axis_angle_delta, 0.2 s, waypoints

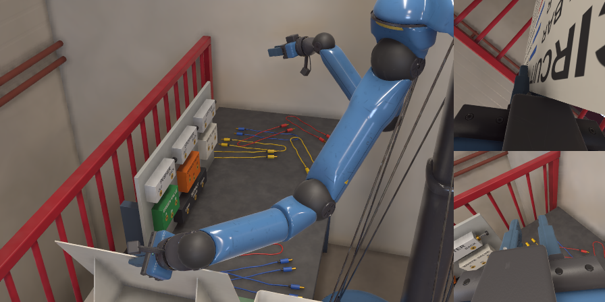R 483 -432 460, 83 -44 -34, -47 -88 0, 28. L 593 580 333, 77 -29 -56, -3 87 -50, 7. Base. Camera 135 1353 1157, 25 -81 -53, -96 -27 -3

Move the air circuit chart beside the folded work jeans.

right position: 0.0 0.0 0.0
left position: 0.0 0.1 -1.0; rotation: -0.25 -0.66 0.71 0.7; gripper: 0.0
base: 0.0 0.0 0.0
